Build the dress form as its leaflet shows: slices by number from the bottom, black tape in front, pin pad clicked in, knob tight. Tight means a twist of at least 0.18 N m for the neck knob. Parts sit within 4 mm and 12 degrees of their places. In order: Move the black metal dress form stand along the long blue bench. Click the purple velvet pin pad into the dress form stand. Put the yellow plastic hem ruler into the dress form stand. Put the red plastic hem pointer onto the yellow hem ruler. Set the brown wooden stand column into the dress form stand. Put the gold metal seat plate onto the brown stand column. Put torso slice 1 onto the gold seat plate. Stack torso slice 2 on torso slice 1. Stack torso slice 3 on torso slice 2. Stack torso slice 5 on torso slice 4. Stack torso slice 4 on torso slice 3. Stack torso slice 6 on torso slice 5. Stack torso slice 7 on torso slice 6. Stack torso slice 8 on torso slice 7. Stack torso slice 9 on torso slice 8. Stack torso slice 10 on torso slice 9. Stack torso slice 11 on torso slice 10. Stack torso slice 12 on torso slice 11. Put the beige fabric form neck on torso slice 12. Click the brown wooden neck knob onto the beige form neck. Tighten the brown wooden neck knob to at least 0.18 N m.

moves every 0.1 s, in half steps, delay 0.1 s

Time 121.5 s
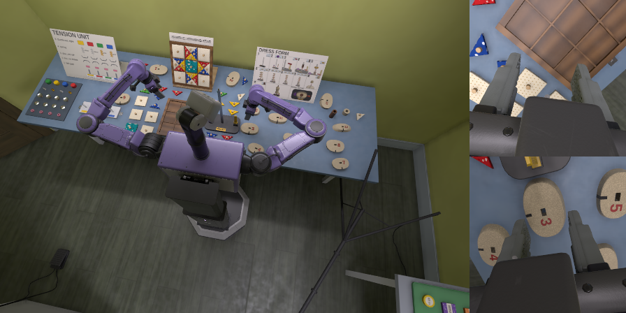C569 R519797430484599504521499598045e588736373 L394774453524597510536500407058e336734379

R645528484498498494500
R646526486
R646526486498498494500
R649526486
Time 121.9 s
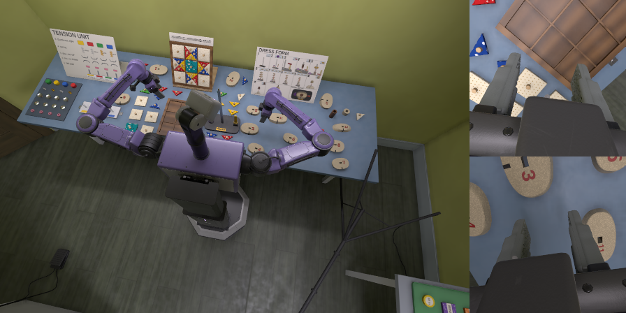C569 R541801428486599503520499598045e595739359 L394775453524597510536500407058e336734379

R648526485498498494500
R649526486
R648526485498498494500
R648528485
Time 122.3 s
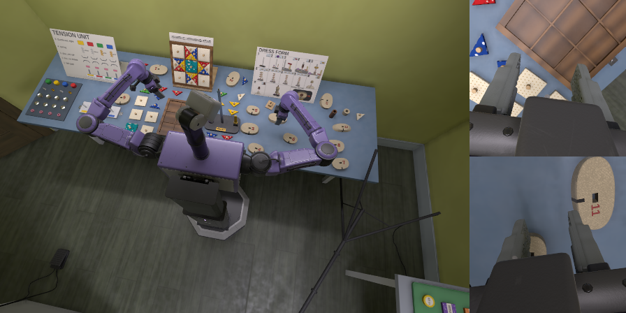C569 R564805427488599502519500598045e598741348 L394775453524597510536500407058e336734379

R646526486498500494500
R646526486498500494500
R647526487
R647526487500498493500
